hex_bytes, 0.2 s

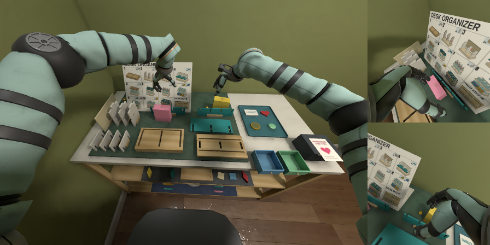R 152 340 506, -38 92 0, 14 6 99, 54, tips 12 6 104, 17 73 105, 3 73 105. L -83 333 518, 36 90 26, 93 -34 -14, 66, tips 13 0 105, 17 -78 106, 3 -78 105. Base. Camera 1382, 0 75 66, 100 0 0

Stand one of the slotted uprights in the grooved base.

7FE7F48068027F17F25348008008008008008008008008007F87E57FA8008008002E5800800800800800800800800800800800800
